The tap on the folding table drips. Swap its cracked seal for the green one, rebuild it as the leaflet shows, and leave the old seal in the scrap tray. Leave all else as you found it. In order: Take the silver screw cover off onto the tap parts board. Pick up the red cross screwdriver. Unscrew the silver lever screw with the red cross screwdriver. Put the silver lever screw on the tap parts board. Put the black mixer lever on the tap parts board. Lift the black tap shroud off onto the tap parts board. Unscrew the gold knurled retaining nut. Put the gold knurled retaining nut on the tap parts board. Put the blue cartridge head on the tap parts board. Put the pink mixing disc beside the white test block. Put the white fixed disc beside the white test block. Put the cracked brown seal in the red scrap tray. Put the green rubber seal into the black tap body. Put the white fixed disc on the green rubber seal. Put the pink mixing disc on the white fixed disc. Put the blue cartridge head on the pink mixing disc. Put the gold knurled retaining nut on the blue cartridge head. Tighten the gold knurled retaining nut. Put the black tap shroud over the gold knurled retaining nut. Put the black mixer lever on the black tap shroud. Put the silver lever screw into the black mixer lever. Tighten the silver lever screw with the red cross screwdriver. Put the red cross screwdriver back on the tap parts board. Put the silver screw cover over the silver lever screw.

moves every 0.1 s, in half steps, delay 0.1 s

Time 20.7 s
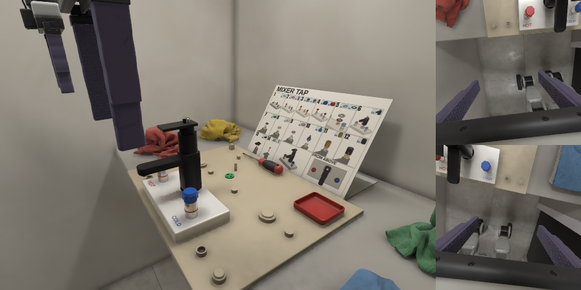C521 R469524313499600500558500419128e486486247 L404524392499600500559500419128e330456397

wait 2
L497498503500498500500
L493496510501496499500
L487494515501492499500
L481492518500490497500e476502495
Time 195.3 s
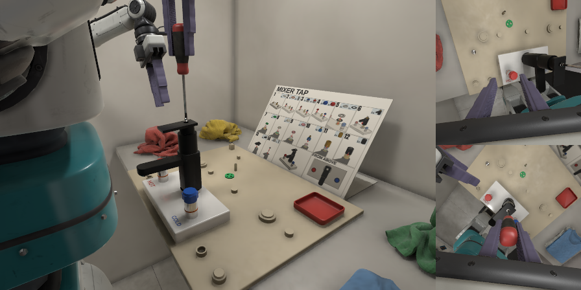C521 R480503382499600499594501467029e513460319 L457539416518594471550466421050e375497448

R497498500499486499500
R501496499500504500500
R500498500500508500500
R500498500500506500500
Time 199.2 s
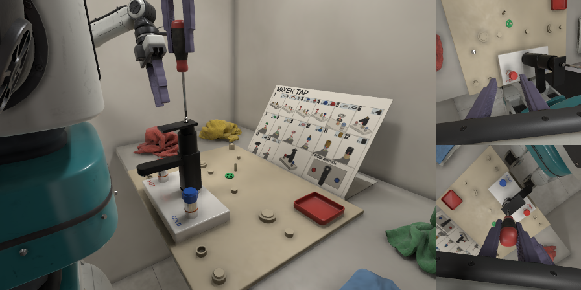C521 R479502383501600501404500528029e490434307 L457539416518594471550466421050e375497448

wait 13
R500500503
hold
hold
hold
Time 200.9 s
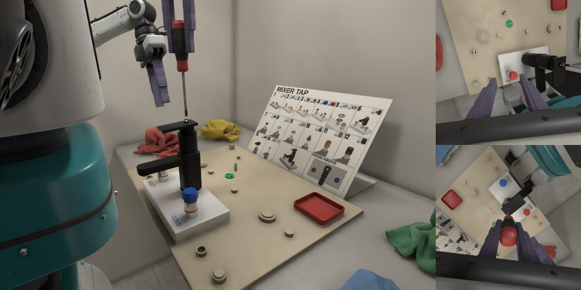C521 R479502383501600501404500528029e490435308 L457539416518594471550466421050e375497448

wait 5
R500500500
R500502500
R500506500
R500506500
R500504500
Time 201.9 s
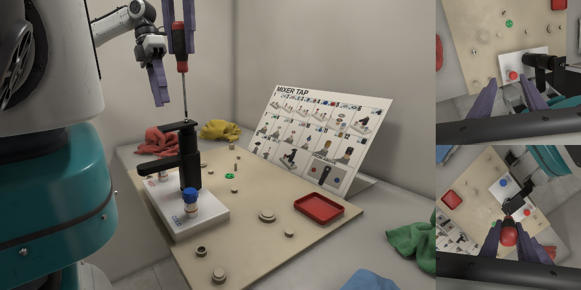C521 R479503383501600501404500528029e491435308 L457539416518594471550466421050e375497448

R500504500
R500506500
R500506500
hold
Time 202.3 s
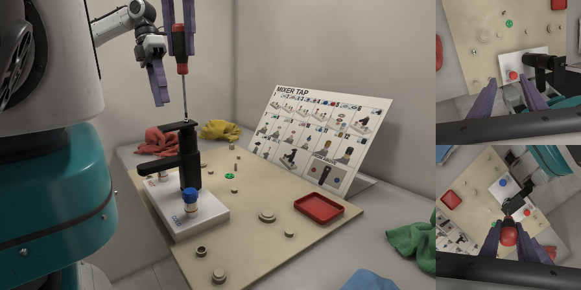C521 R479503383501600501404500528029e491435308 L457539416518594471550466421050e375497448

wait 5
R500508500
hold
R500510500500488500500
R500510500500468500500
R501508499500452500500
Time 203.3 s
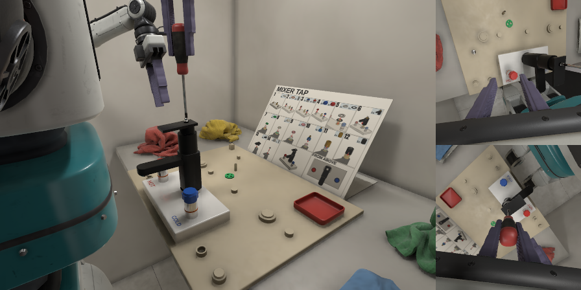C521 R479503383501600502402500522029e491435308 L457539416518594471550466421050e375497448

R501508499500446500500
R501508499500446500500
R499510501499448499500
R499508501499448499500
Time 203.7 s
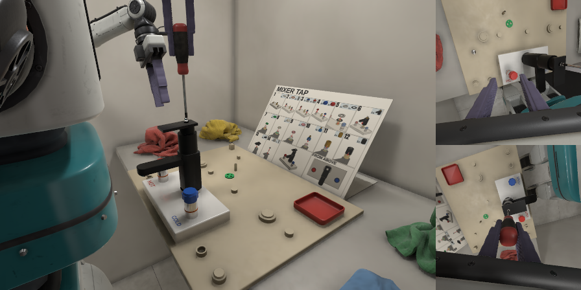C521 R479503382500600502402500482029e496437308 L457539416518594471550466421050e375497448

R499508501499446499500
R501508501499446501500
R501508501499446501500
R501508499500446500500
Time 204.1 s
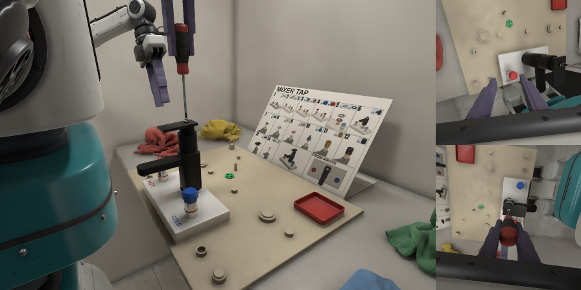C521 R479503383499600501416500445029e500441310 L457539416518594471550466421050e375497448

R500508500500446500500
R500510500500448500500
R501508499500448500500
R501508499500446500500
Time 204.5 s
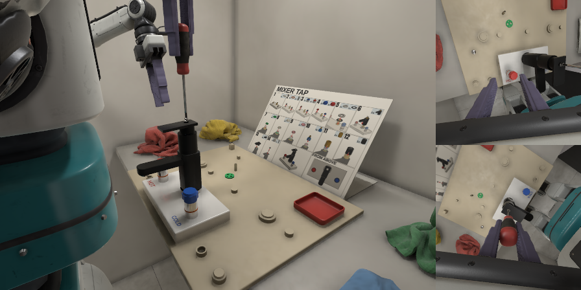C521 R479503382499600501444500417029e504444311 L457539416518594471550466421050e375497448

R501508499500446500500
R499508501499446499500
R499508501499446499500
R500508500500446500500
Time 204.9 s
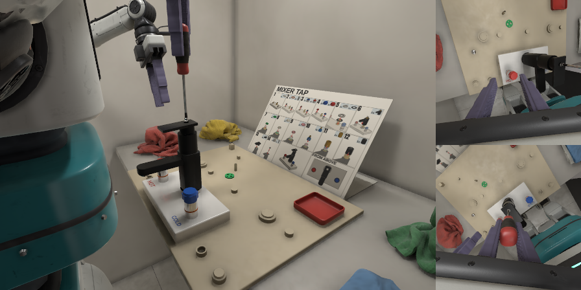C521 R479503382498600501481500402029e507447313 L457539416518594471550466421050e375497448

R500508500500448500500
R501508499500448500500
R501508499500446500500
R501508499500446500500
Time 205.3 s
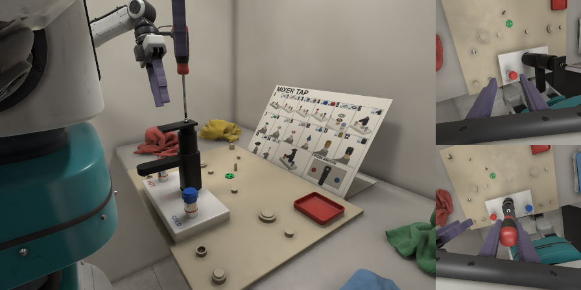C521 R479503382498600501521501402029e509450314 L457539416518594471550466421050e375497448

R501508504497446500500
R499508501499446499500
R500508500500448500500
R500508500500446500500
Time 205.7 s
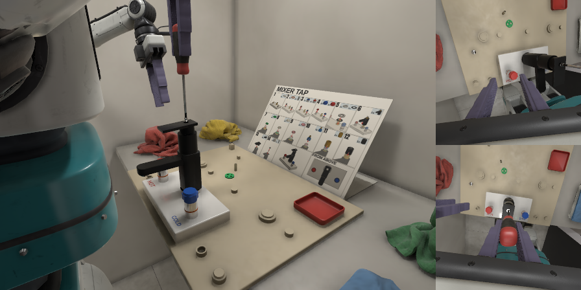C521 R480503382498600500558500418029e511454316 L457539416518594471550466421050e375497448

R500508500500446500500
R501508501500446500500
R500508500500446500500
R499508501499448499500
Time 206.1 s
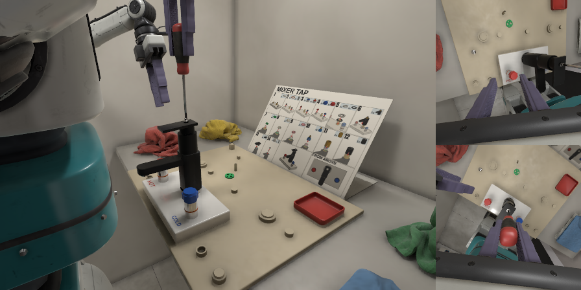C521 R480503382498600499585501447029e512457318 L457539416518594471550466421050e375497448

R499508501499448499500
R500502500500460500500
R500498500500484500500
R500496500500502500500
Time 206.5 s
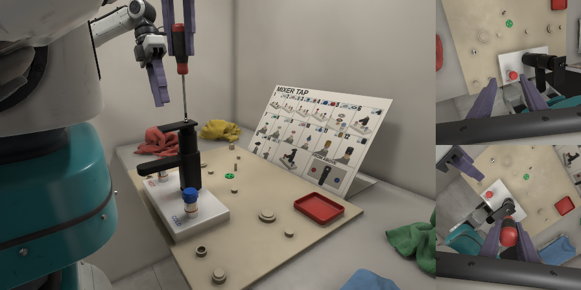C521 R480503382499600499597500477029e513459319 L457539416518594471550466421050e375497448

R500498500500510500500
R500498500
R500496500
R500494500
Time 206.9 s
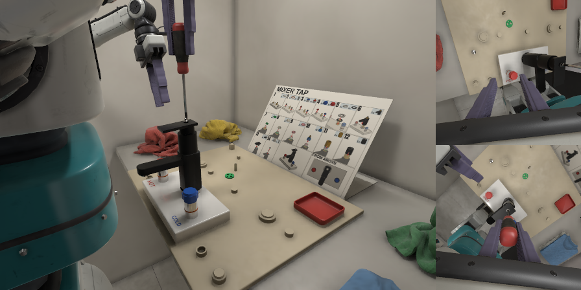C521 R480503382499600498596500472029e512459319 L457539416518594471550466421050e375497448

hold
R500496500
R500498500500502500500
hold
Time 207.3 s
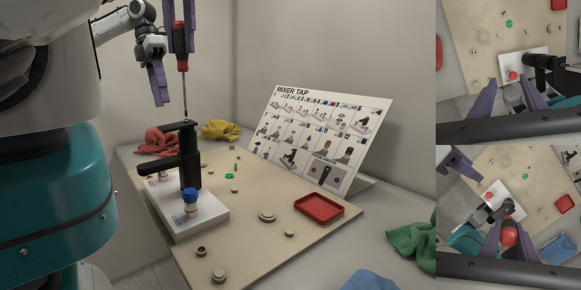C521 R480502382499600498596500472029e512459319 L457539416518594471550466421050e375497448

hold
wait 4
Re497492494
R500500500500520500500e493478487
R500498500500554500500e490474484
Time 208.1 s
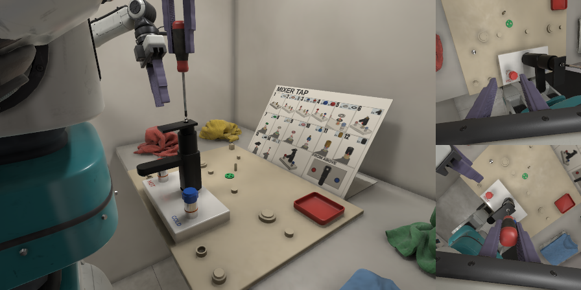C521 R480502382499600498596500471029e512458319 L457539416518594471550466421050e375497448

R500498500500576500500e492478486
R501500501500582500500e492482489
R501500501500582500500e492482489
R500500500500582500500e492482489
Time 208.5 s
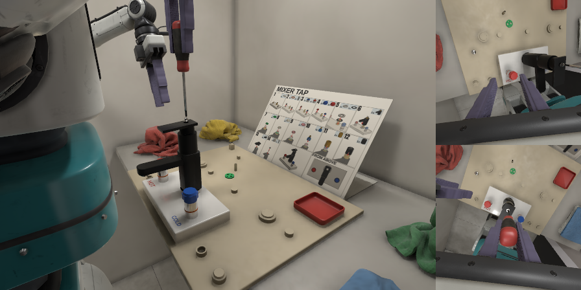C521 R480502382499600499570500428029e510453316 L457539416518594471550466421050e375497448

R499498501500584500500e489480488
R499500501500584500500e488480487
R499500501500582500500e488480487
R500500500500582500500e486480488
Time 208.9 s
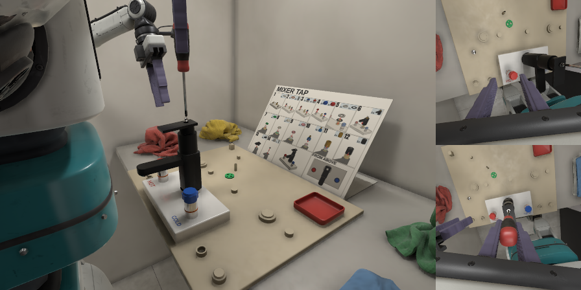C521 R480502382498600500513500401029e507448314 L457539416518594471550466421050e375497448

R501500499500584500500e485480487
R501500501500584500500e482480487
R499500499501582499500
R499500499501582499500
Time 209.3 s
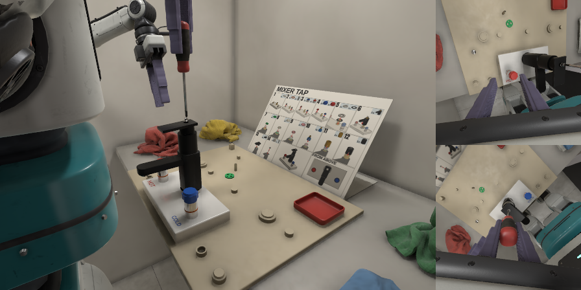C521 R479502382498600501451500413029e504444311 L457539416518594471550466421050e375497448

R501498501500584500500
R503498503499584501500
R500500500500582500500
R500500497501582499500
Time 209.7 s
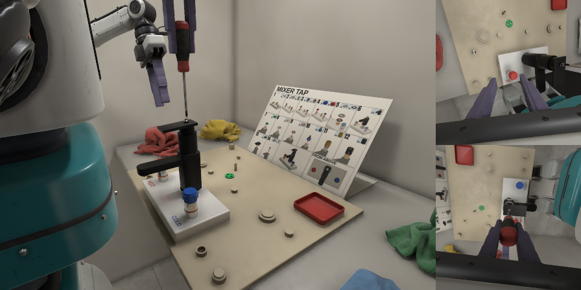C521 R479502383499600501408500460029e499440310 L457539416518594471550466421050e375497448

R500498497501584499500
R500498500500584500500
R500500500500564500500
R500500500500530500500
